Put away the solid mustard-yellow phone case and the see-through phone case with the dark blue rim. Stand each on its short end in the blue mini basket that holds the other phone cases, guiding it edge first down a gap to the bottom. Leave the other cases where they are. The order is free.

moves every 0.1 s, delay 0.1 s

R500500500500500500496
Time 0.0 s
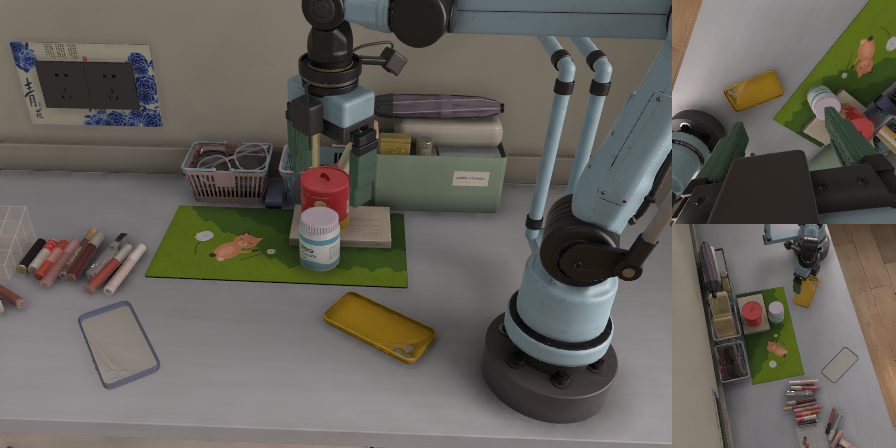C534 R498602421500600505430497572094

R496501500501498500500
R489502500502494500500
R475506499503486500500
R461509498505479499500
R449514494507473499500
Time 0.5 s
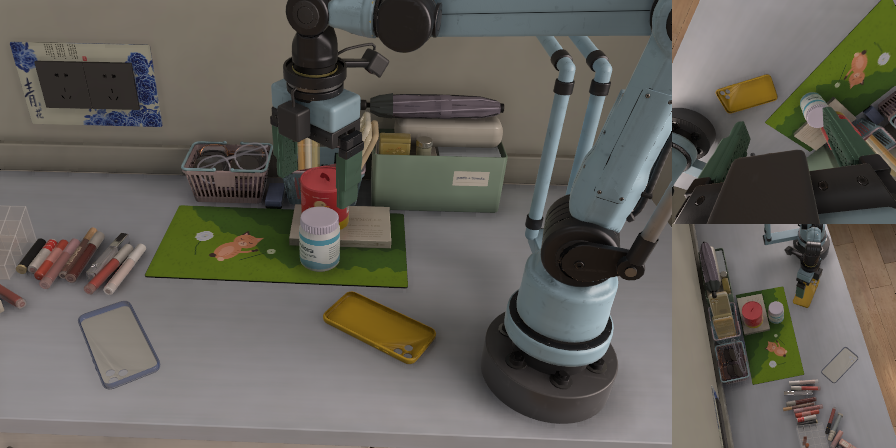C534 R492603421499600508422495562090

R442519489508468499500
R439524483509466499500
R440527479509467499500
R443529474509468499500
R447531471508469498500
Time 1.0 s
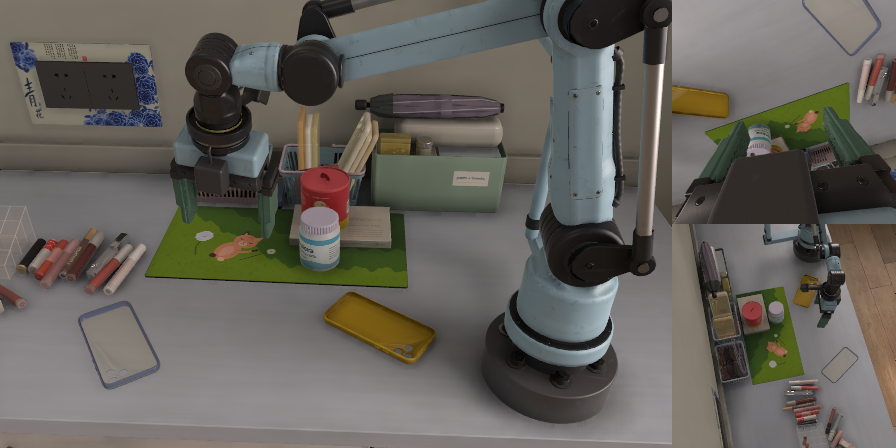C534 R464614414495598521401492514090

R450534467509469498500
R454536464509470499500
R460536463508472499500
R467533465507475499500
R475527471506480499500
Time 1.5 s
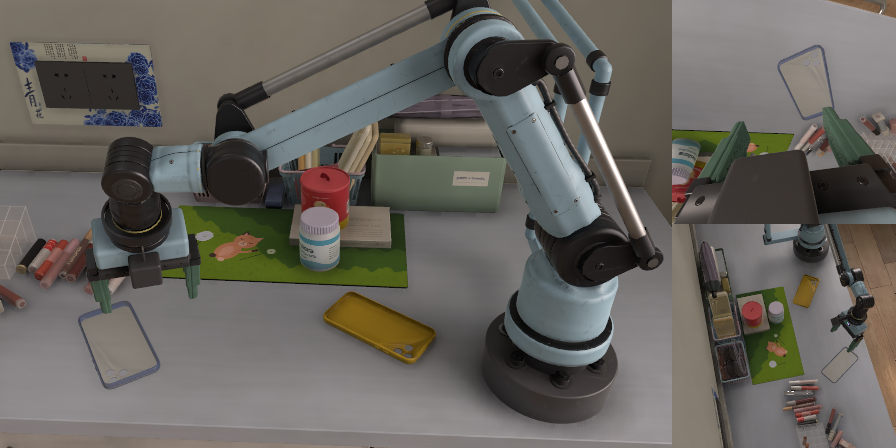C534 R441630398485594530407497464090

R483519478504486500500
R492511488502493500500
R497504495501497500500
hold
hold
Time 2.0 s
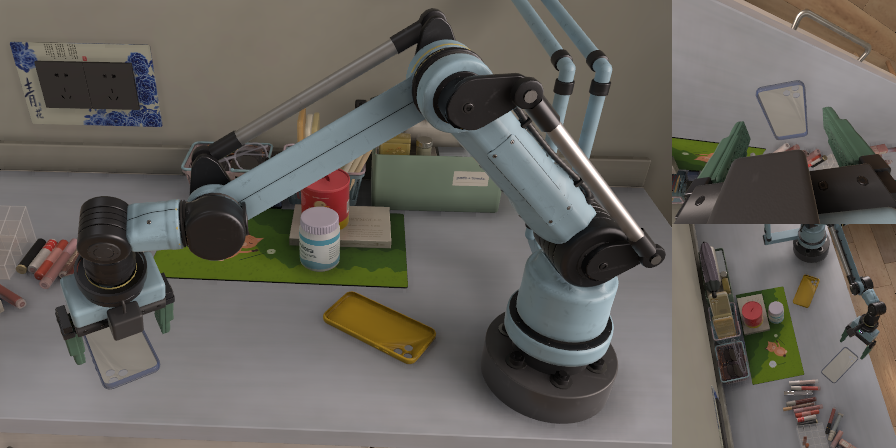C534 R435637390481593532415500448090

R500501500
R499506501
R499512502
R498521504
R498527505
R498527504
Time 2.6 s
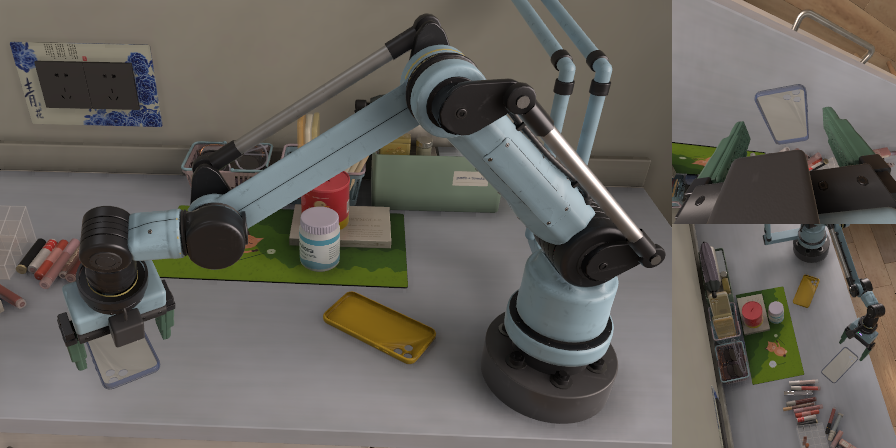C534 R435642390480593532415500448090

R499522502
R500514501
R500509500
R500504500
hold
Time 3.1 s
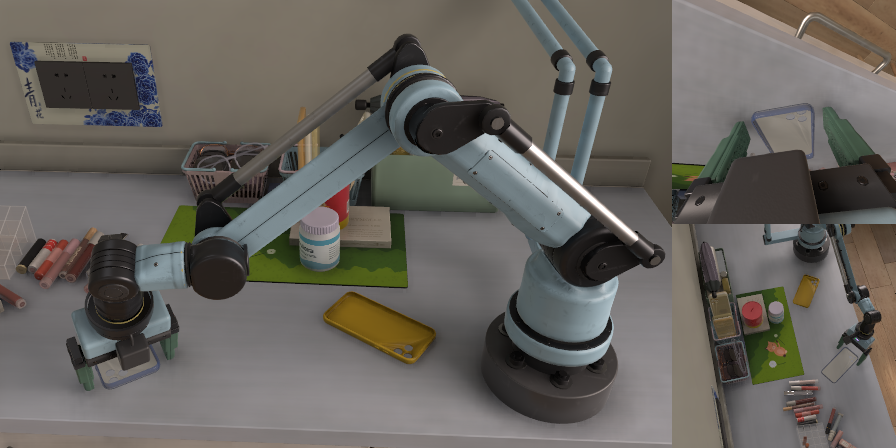C534 R434651392480593532415500448090

hold
R500500500500500500479
hold
hold
hold
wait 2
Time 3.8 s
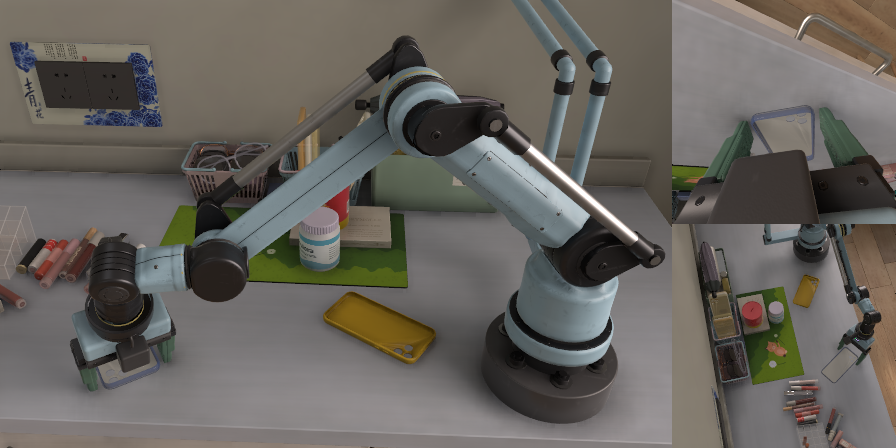C534 R434651392481593532415500448075

hold
hold
R500500500500500500496
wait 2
R500496500
R501490501499501500500
R504480504495504498500
R507472507489508496500
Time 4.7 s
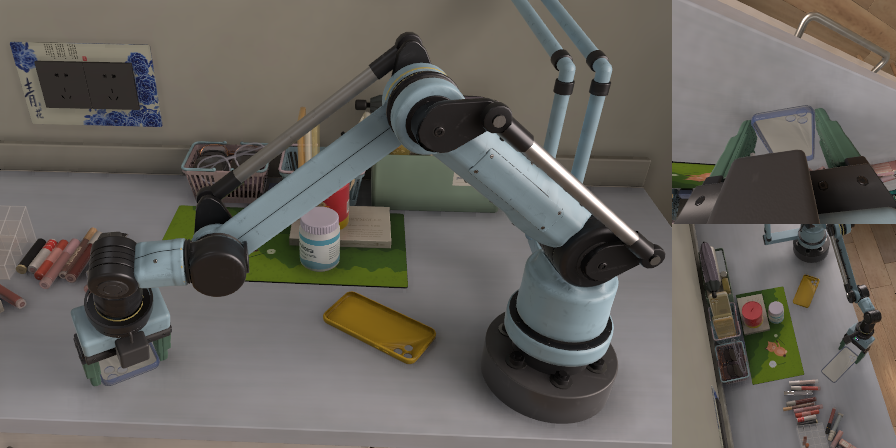C534 R435649392481593531414500449073

R512467511481514493500
R517463514474519491500
R519463515468522490500
R518465513465523491500
R515469513463523492500
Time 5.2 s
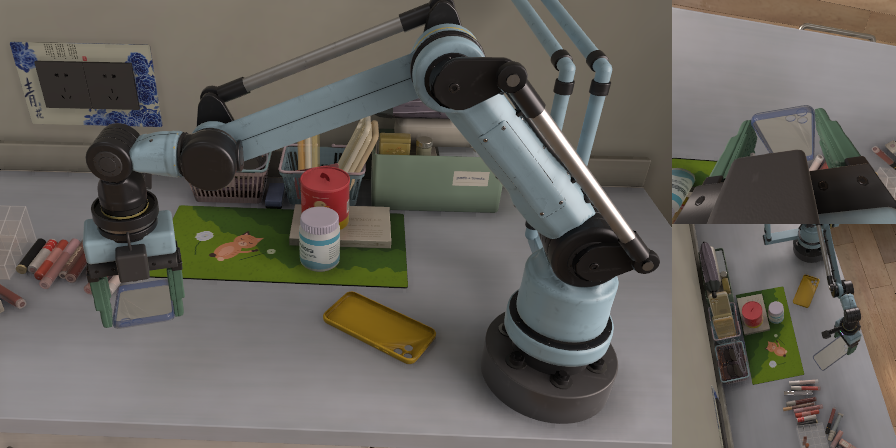C534 R442632398498600496403497475073

R512471514462522494500
R509474518460521496500
R507478521459519499500
R506483528459518502500
R508487534460516505500
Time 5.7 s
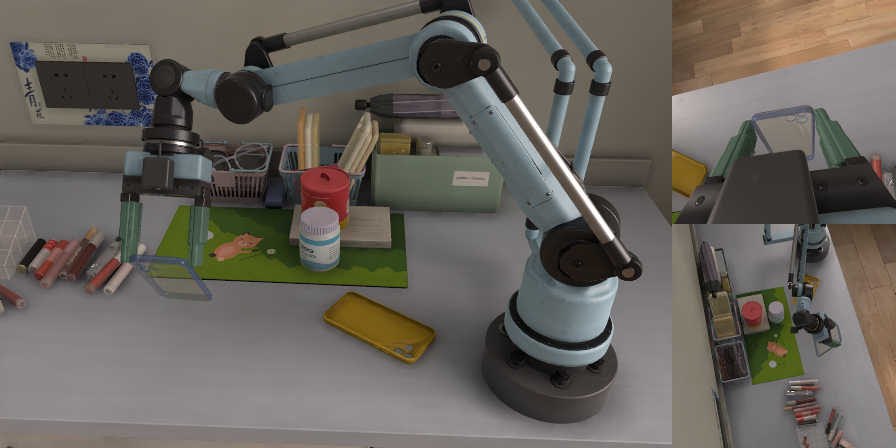C534 R447620406492577436401500512073

R509494536466513507500
R510501531474509507500
R507508520483505505500
R505511511491502503500
R502511504498501501500
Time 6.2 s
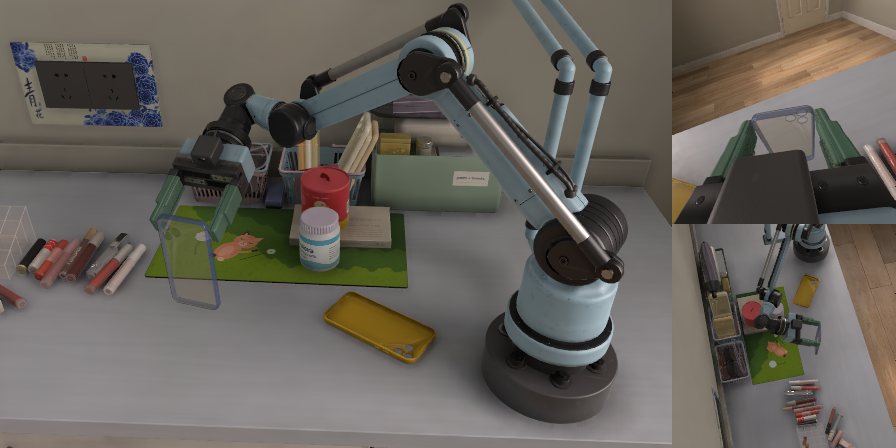C534 R451619420473539412404500529073

R500508501503500499500
R499505500509500497500
R499504500514500495500
R499504501520500494500
R500504501522500494500
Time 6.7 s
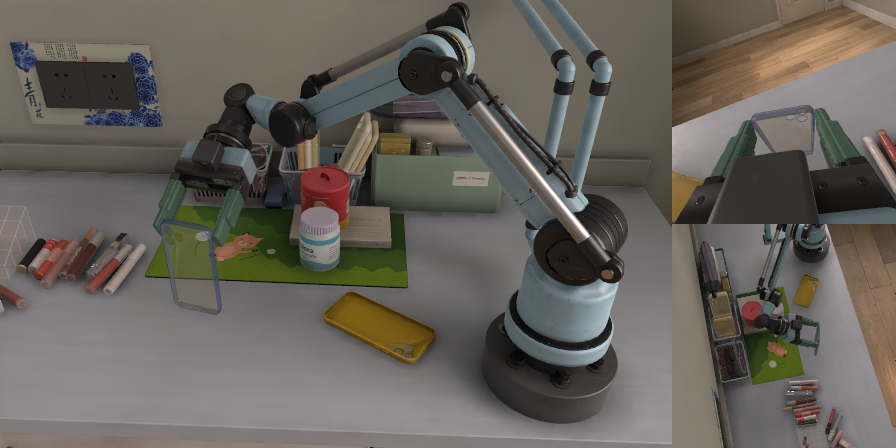C534 R451621421475548416404501529073

R500504501524500493500
R500503501524500493500
R500503502525500492500
R501503502525501493500
R501502502524501493500
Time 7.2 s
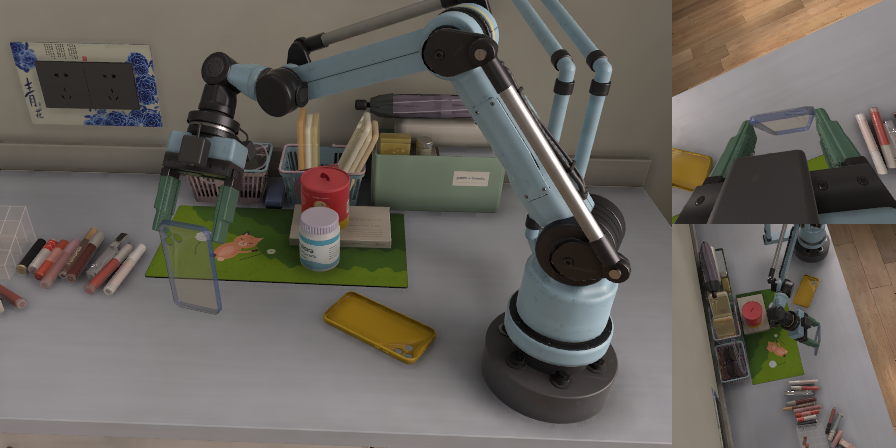C534 R451622421482578440404501529073

R500502502524500493500
R500500502522500493500
R500498502519500495500
R500492505513502496500
R501486509508505498500
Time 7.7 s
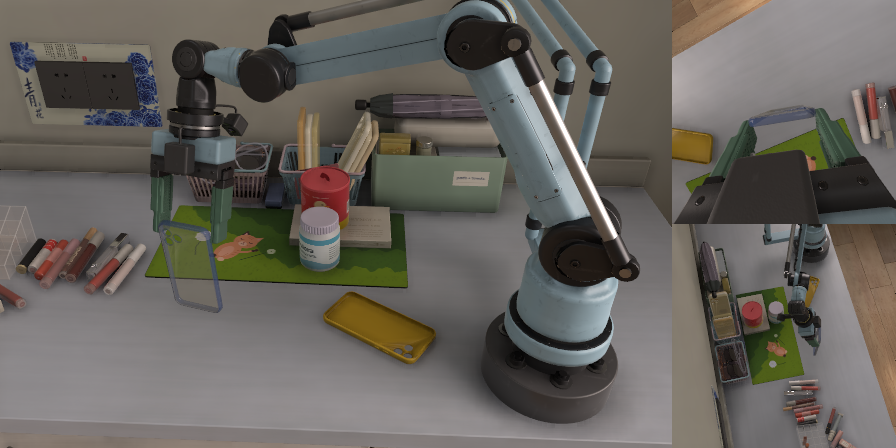C534 R451622422491595470405500530073

R503479521504513499500
R506475535502521500500
R511474550500530500500
R516475559500536501500
R521477563500539501500
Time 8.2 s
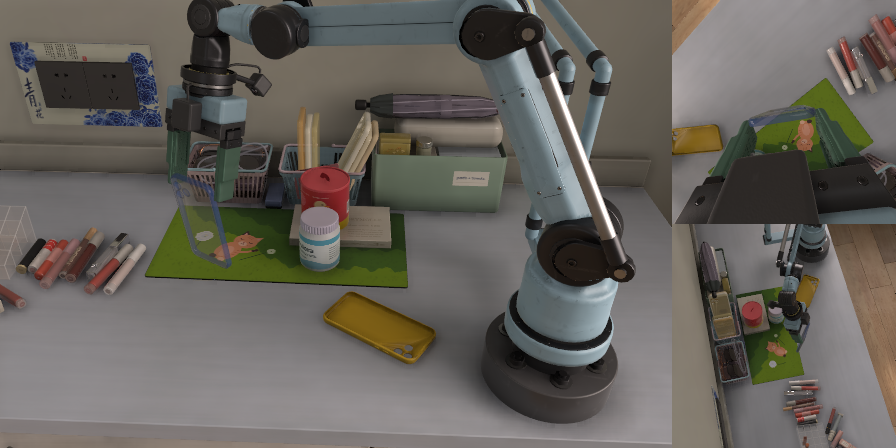C534 R454611438484596478419500559072

R524477563500539501500
R528478561499539502500
R531479559499539503500
R532484554499536503500
R531489547500532502500
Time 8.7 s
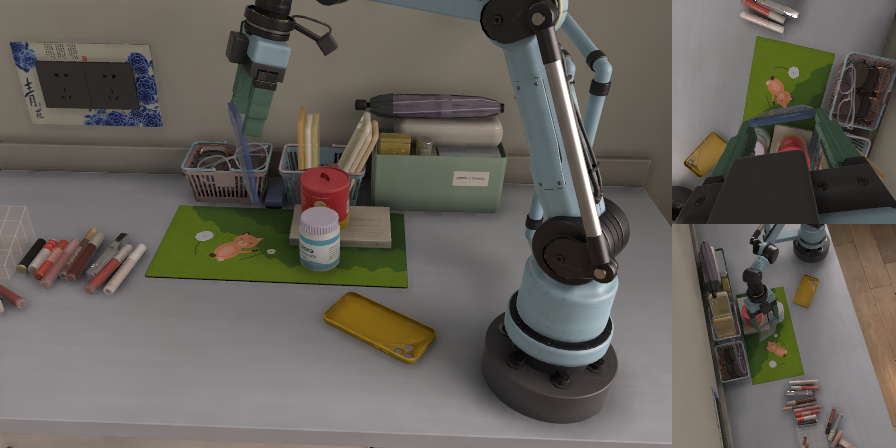C534 R469599470470595494478500598072

R524496534500524501500
R516500521500516501500
R508501510
hold
R500500501500500500500
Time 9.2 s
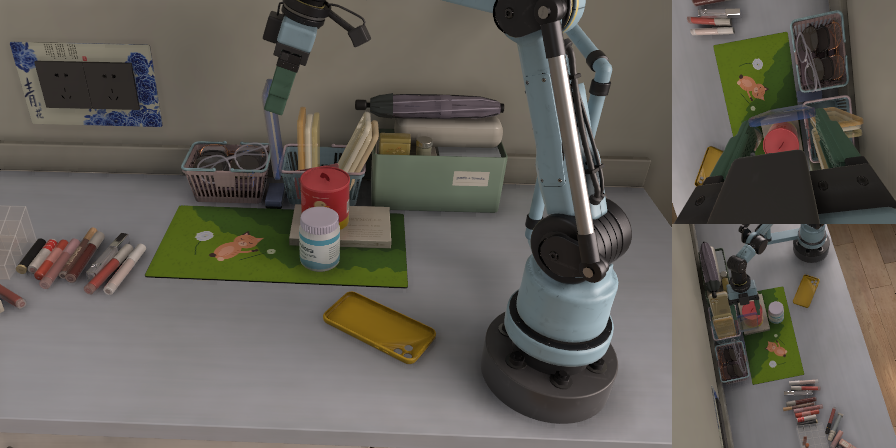C534 R476598480468595501502500600072

R500500500
hold
R500500503
R499500510500500499500
R499500522500500497500
R498501535500501496500
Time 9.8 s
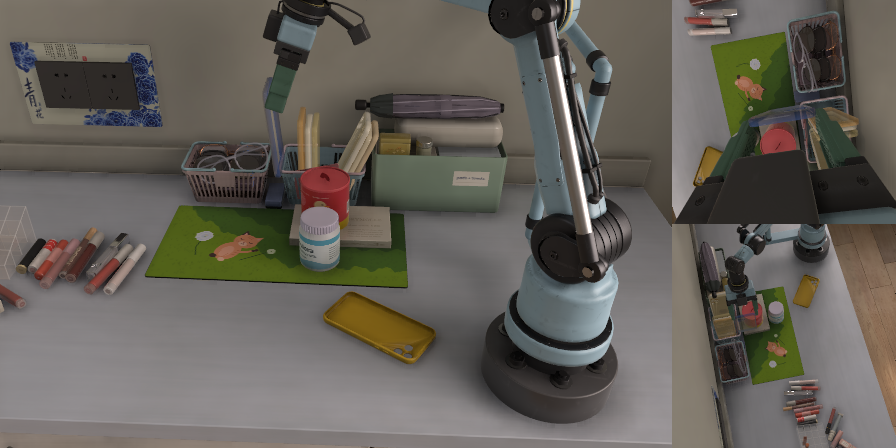C534 R476598483469595501503500600072

R499504541500501495500
R499509540500500495500
R500516532500500495500
R501525523500500495500
R501531513500500496500
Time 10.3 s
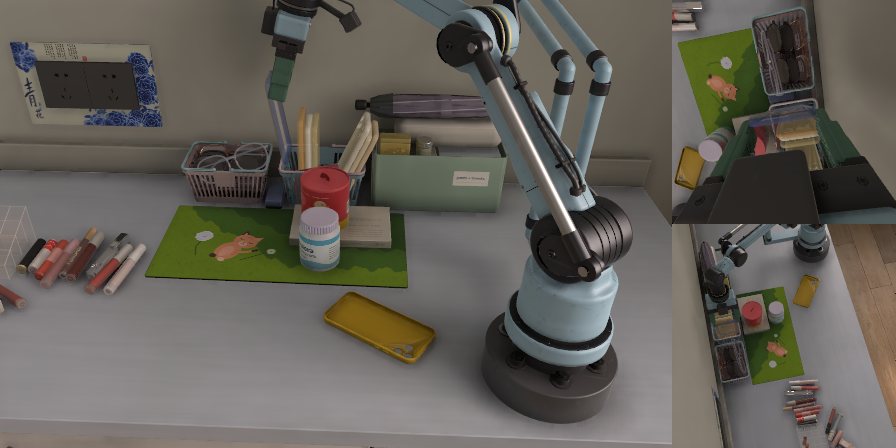C534 R476603500477597500503500600072

R501533506500500496500
R502530502
R502526500500500498500
R503521499
R502516499500500499500
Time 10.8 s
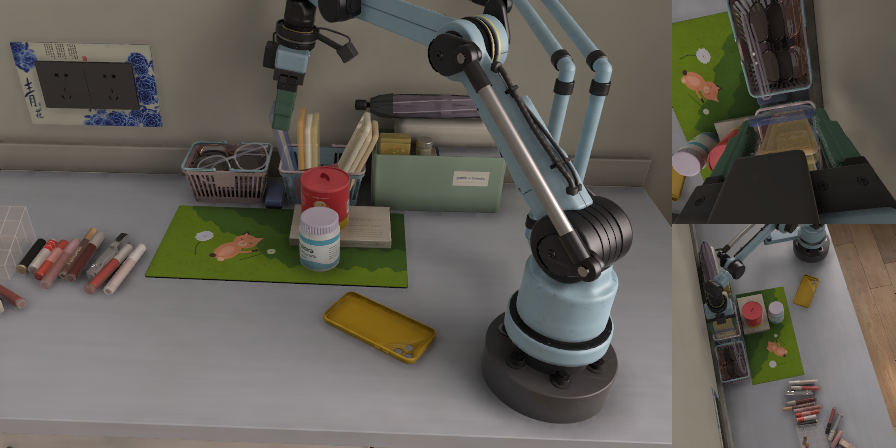C534 R477617502482598500503500600072

R502511500
R501507500
hold
R500501500
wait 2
R500501500500500499514
R500501500500500499512
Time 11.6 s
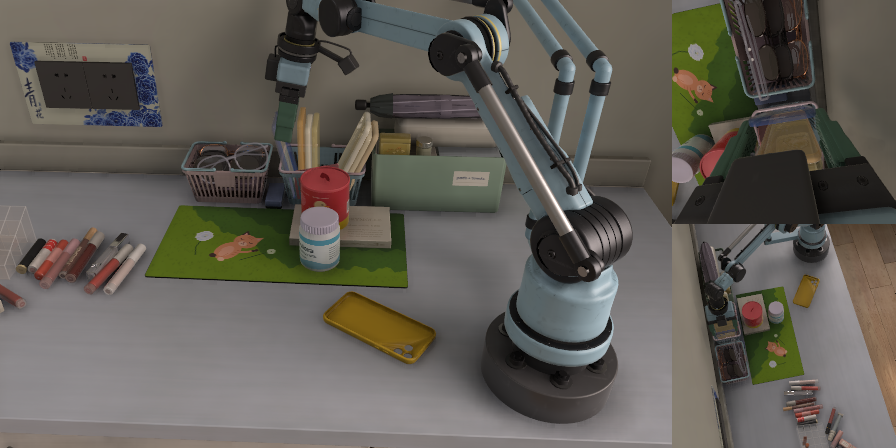C534 R477621502482598500503500600072

hold
hold
hold
hold
R500497500
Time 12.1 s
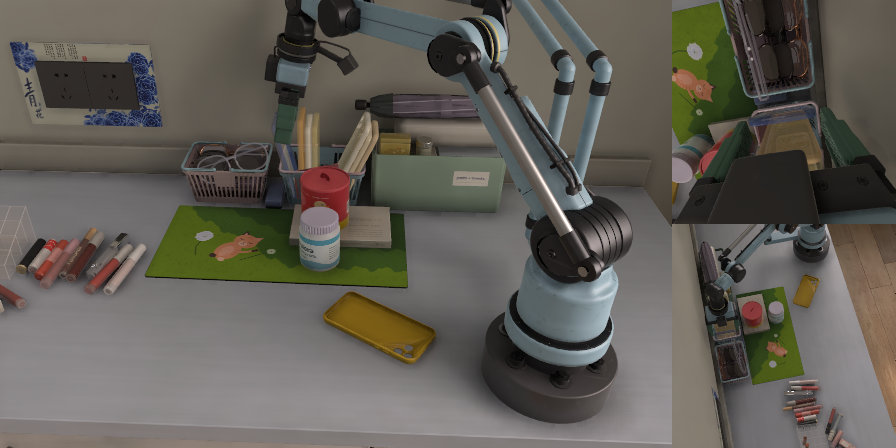C534 R477622502483599500503500600084

R500492500
R500484499
R500475499
R499471493
R499472484
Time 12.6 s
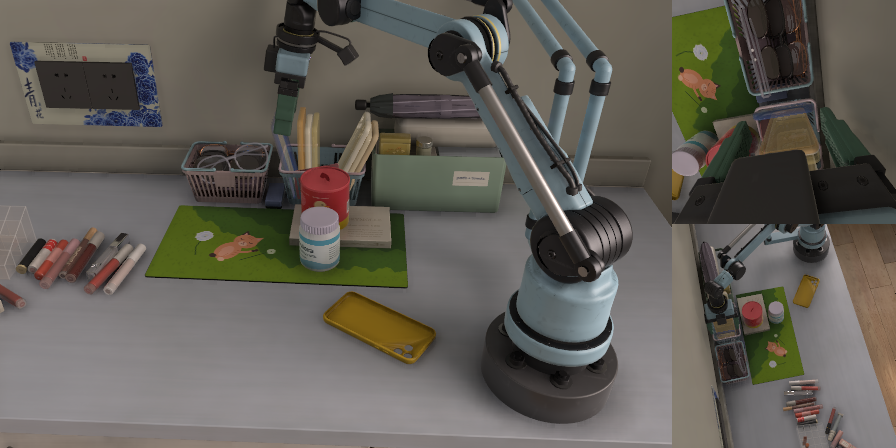C534 R477616502483599500503500600084

R498479473
R499487465
R499493464
R500496471
R500498482
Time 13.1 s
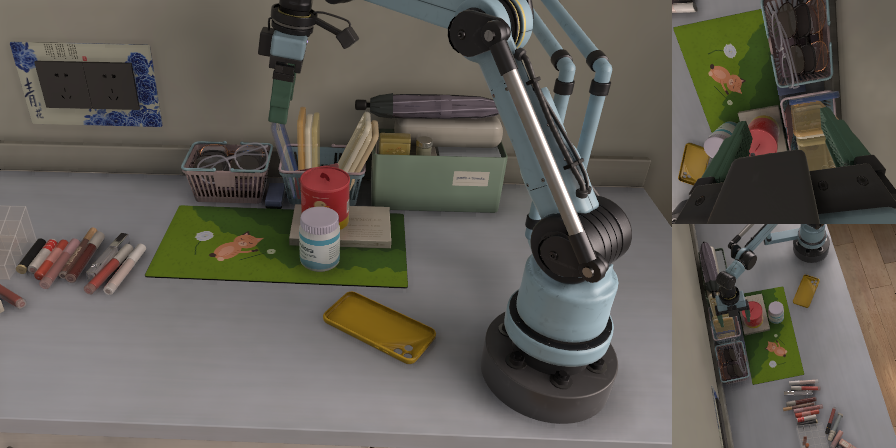C534 R477607489483599501503500600084

R500500492
hold
hold
R500500500
R500500499500500500505
R500501493499502499500
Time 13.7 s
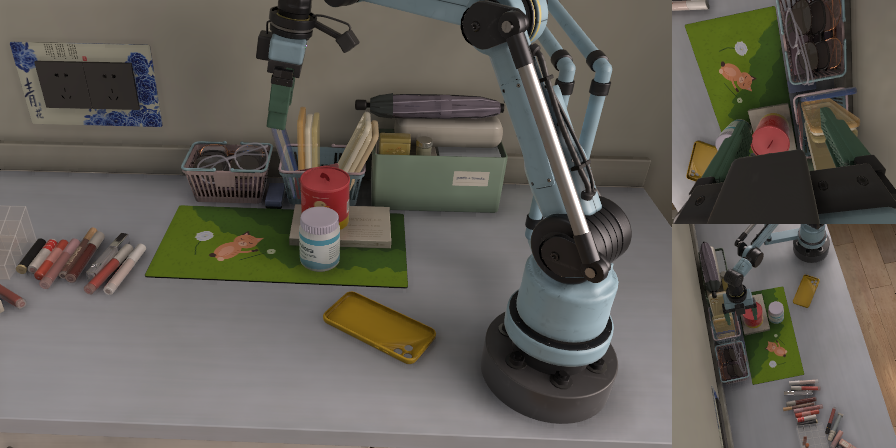C534 R477606485483599500503500600084

R499503484497504498500
R500508469494507495500
R502513457492510492500
R506519446491513489500
R511522440490514487500
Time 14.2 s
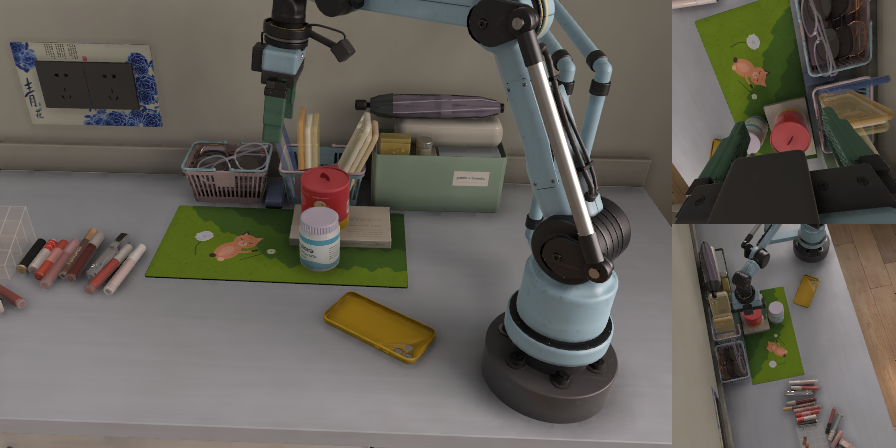C534 R477610472490599494514507599089

R516523437491515486500
R521523437493515485500
R527522439495514484500
R531521441496514483500
R533522447497513484500
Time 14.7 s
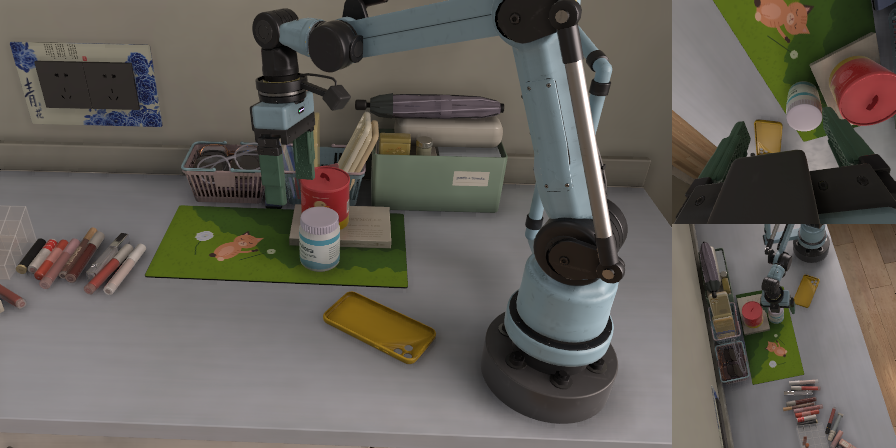C534 R487621442511598483540512591089

R533525453499512485500
R531528462500510487500
R526529470500508489500
R519524480500505493500
R512517488500503496500
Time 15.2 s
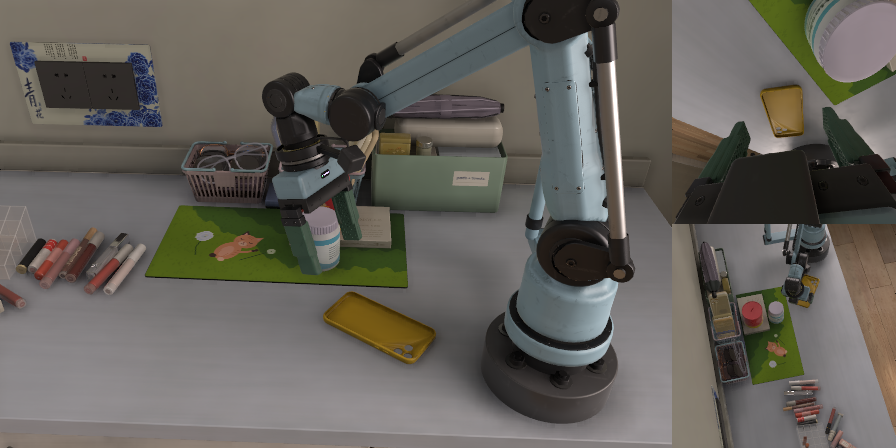C534 R500633423527594479556502583089

hold
R501503498
R500500500
hold
hold
R500506500
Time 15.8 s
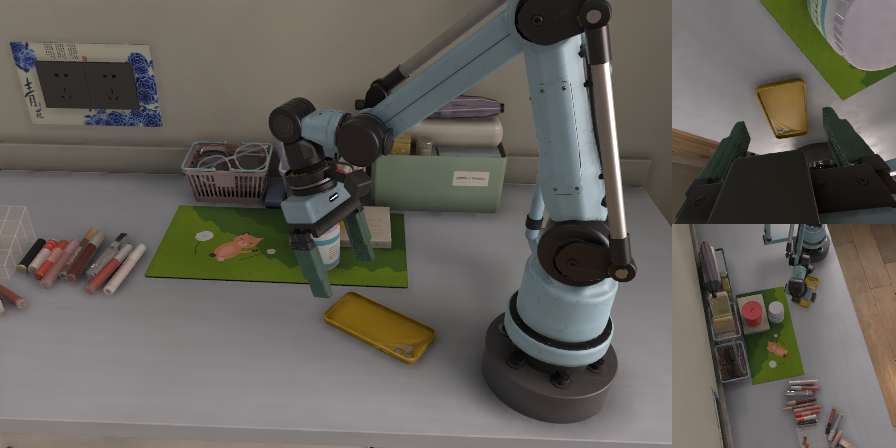C534 R503637420530593478558500581089

R501513499
R502522498
R503527498
R503526498
R502521499
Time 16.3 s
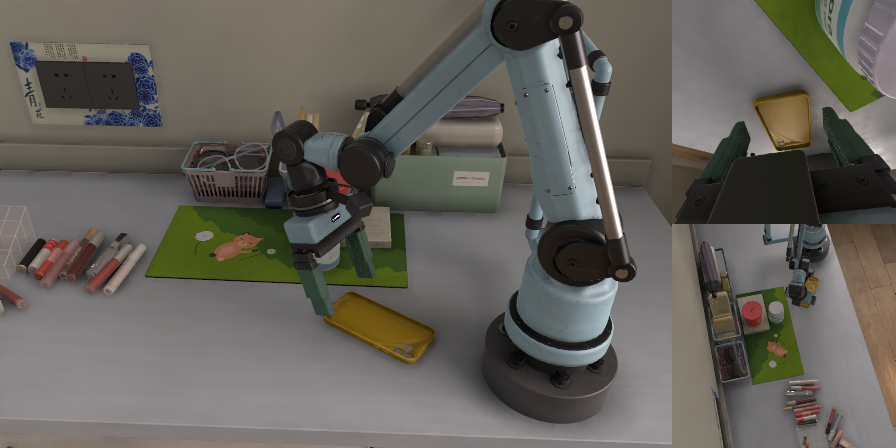C534 R504647420530593478558500581089

R501514499
R500509500
R500504500
hold
hold
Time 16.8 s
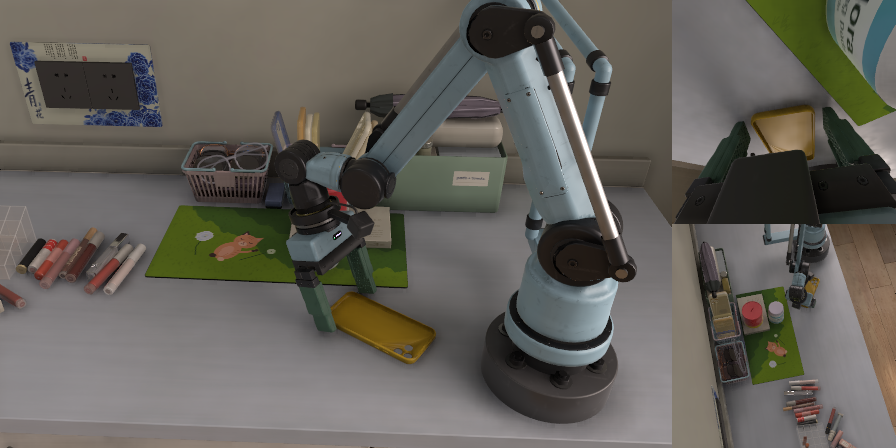C534 R504651419530593478558500581089

R500500500500500500479
hold
hold
hold
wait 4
R500496500
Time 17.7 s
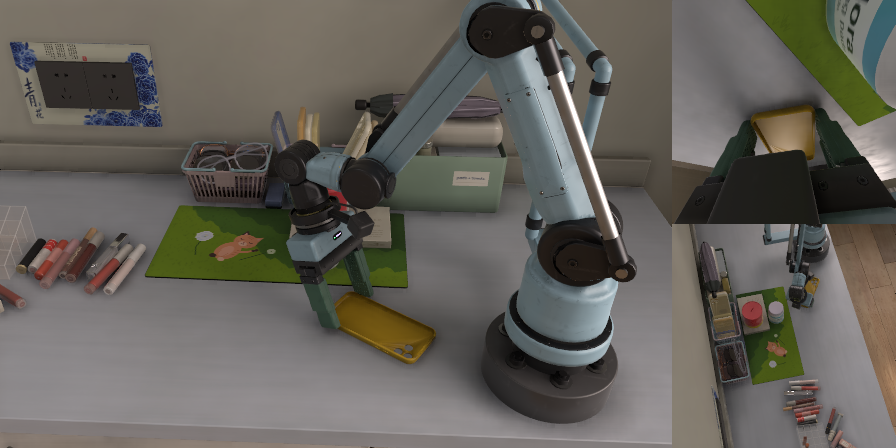C534 R504651419530593478558500581073

R499490500499499501500
R494482498497497505500
R487475495495493511500
R478468491492488520500
R470465488490484527500
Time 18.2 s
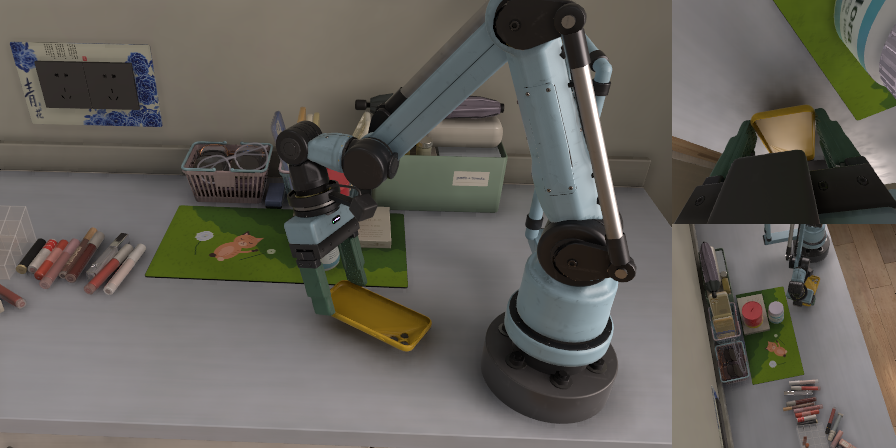C534 R501644418523594476553509584073

R463464486491482534500
R459464486492482538500
R457465488495483541500
R457468491498484542500
R457472495502487543500
